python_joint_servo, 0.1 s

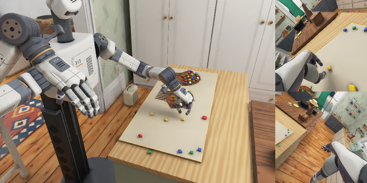R joints 121 83 -70 113 -85 103 -149, 400 -401 442, 0 0 -100, 100 0 0, 96, tips 15 -12 123, 21 106 124, 4 106 125, -13 107 122, -28 104 102. L joints 40 34 -42 104 28 -81 40, 591 172 59, -1 0 -100, -100 6 1, 10, tips 15 -29 124, 15 -65 125, 6 -43 74, -10 -40 66, -22 -39 59. Torso joints 723. Base. Camera 738 -768 759, -34 78 -52, 92 38 -4
right.servo_j([2.107, 1.441, -1.216, 1.980, -1.485, 1.803, -2.594])
right.gripper.move(0.096)
right.move_thumb(0.015, -0.012, 0.123)
right.move_index(0.021, 0.106, 0.124)
right.move_middle(0.004, 0.106, 0.125)
right.move_ring(-0.013, 0.107, 0.122)
right.move_little(-0.028, 0.104, 0.102)
left.servo_j([0.691, 0.593, -0.740, 1.822, 0.494, -1.422, 0.702])
left.gripper.move(0.010)
left.move_thumb(0.015, -0.029, 0.124)
left.move_index(0.015, -0.065, 0.125)
left.move_middle(0.006, -0.043, 0.074)
left.move_ring(-0.010, -0.040, 0.066)
left.move_little(-0.022, -0.039, 0.059)
torso.move(0.723)
base.move(0.000, 0.000, 0.000)

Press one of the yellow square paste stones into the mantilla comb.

right.servo_j([2.108, 1.441, -1.216, 1.980, -1.485, 1.803, -2.593])
left.servo_j([0.693, 0.560, -0.758, 1.796, 0.468, -1.411, 0.706])
left.move_thumb(0.015, -0.030, 0.124)
left.move_middle(0.006, -0.044, 0.075)
left.move_little(-0.021, -0.040, 0.060)
